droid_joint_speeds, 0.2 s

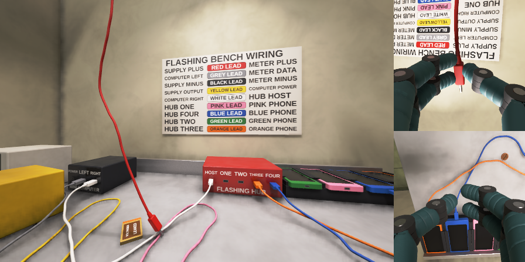R joints 97 121 -53 119 119 -99 -51, 340 -419 233, 0 0 -100, 18 98 0, 4, tips 0 -11 146, 12 10 147, -12 10 147. L joints 127 77 -25 115 -92 96 139, 439 157 546, 83 -38 -41, 41 91 -1, 5, tips 0 11 146, 12 -11 147, -12 -10 147. Torso joints 405. Base. Head 0 0. Camera 190 1 186, 100 0 0, 0 -100 0

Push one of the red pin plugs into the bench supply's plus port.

[0.00, -0.04, 0.01, -0.01, -0.01, -0.02, 0.03, 0.97, 0.000, 0.000, 0.000, 0.000, 0.000, 0.000, 0.000, 0.000, 0.000, -0.03, 0.01, 0.01, -0.01, 0.00, -0.02, -0.02, 1.00, 0.000, 0.000, 0.000, 0.000, 0.000, 0.000, 0.000, 0.000, 0.000, 0.000, 0.002, 0.004, -0.01, 0.00, 0.00]
